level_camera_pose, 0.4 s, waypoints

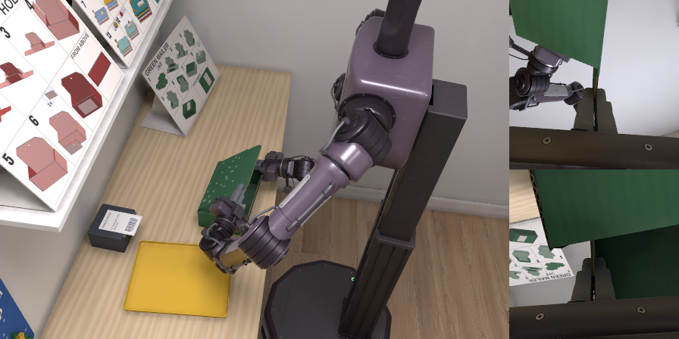R 30 1237 1183, -93 21 31, -34 -11 -93, 2. L 16 1148 990, 34 -9 94, -67 -72 17, 2. Base. Camera 1349, 4 73 68, 100 -5 0
R508809546407521531466489407002 L504787497534491594433428517002 B500500500

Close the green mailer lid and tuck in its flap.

R508809546407521531466489407016 L504787497533490594433428517000
